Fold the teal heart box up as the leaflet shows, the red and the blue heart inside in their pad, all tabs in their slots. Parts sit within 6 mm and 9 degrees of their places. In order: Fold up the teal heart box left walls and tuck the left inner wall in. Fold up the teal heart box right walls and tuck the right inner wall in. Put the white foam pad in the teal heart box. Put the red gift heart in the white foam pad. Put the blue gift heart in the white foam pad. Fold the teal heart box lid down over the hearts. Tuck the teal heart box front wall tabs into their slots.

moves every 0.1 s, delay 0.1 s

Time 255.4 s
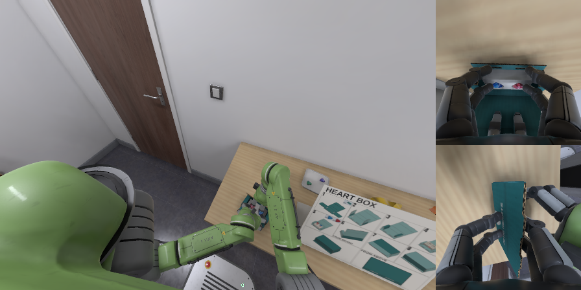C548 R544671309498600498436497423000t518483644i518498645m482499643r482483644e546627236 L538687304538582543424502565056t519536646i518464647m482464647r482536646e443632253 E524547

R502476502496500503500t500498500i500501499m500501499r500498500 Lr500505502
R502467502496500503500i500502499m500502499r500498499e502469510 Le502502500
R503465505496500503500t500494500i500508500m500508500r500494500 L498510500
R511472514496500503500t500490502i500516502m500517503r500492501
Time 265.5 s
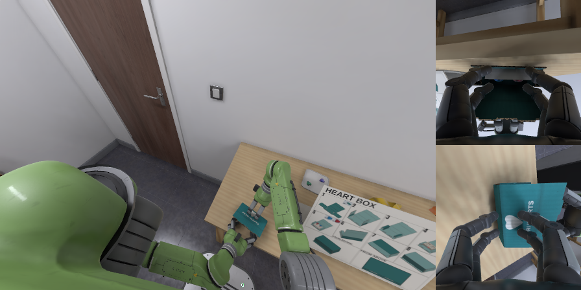C548 R540679304477593471440463429031t518476646i518523646m482524646r482475647e548620245 L528688291558548566424501565056t519536646i518464647m482464647r482536647e422632264 E524547

L500502499505500496500
R499503498 L500501500503500498500
Ri500504501 L501501500t500500501
R500502498 L501501500
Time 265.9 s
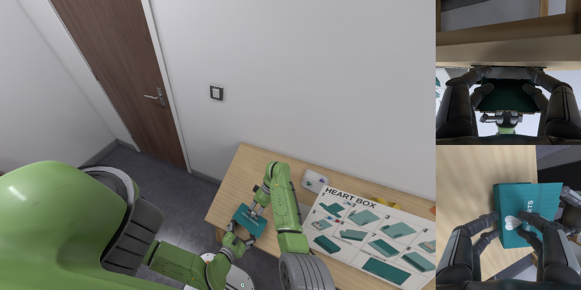C548 R540679303477593471440463429032t518476646i518523646m482524646r482475647e548620245 L528688291560540569425501566056t519536646i518464647m482464647r482536647e423634267 E524547

Rm500503501
Ri500503501
Li500499500
hold
R500502498i500502501 L500499500
L499498498
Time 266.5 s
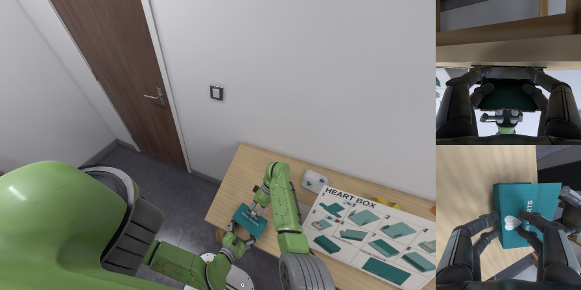C548 R540680303477593471440463429033t518476646i518525647m482525647r482475647e548620245 L528688291560540569425500566056t518536647i518464647m482464647r482536647e423634267 E524547

R499503498m500502501 L496497495
Ri500501501 L493498491498500501500
R499504498i500500501 L491498488497500503500
R500504498e500502499 L490498486495500504500e498500512
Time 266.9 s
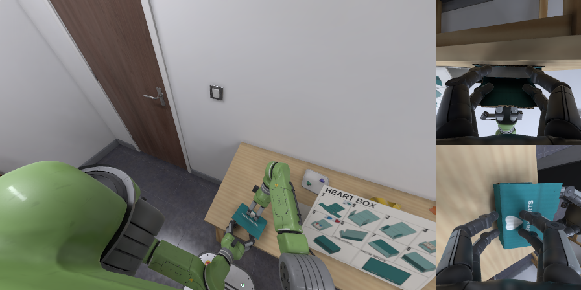C548 R540680303477593471440463429034t518476646i518526647m482526647r482475647e548621245 L526687289560541568425501566056t519536647i518464647m482464647r482536647e423633269 E524547

R500504498i500499500m500500501e500503498 L489497485493500506500
R500505498 L488495485491499508500t500500499m500500499
R500504498i500498500m500499500 L488491485489499510500r500500499
R500505497 L490487486486500512500
